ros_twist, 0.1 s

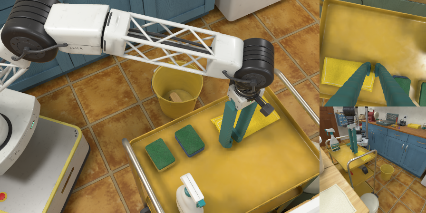R 1039 161 846, 0 0 -100, -66 -75 0, 14. Camera 1022 -369 1963, -19 45 -87, 95 32 -5

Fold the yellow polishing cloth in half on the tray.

twist: {linear: {x: -0.012, y: 0.012, z: -0.029}, angular: {x: 0.00, y: 0.00, z: 0.00}}
gripper: {position: 0.014}
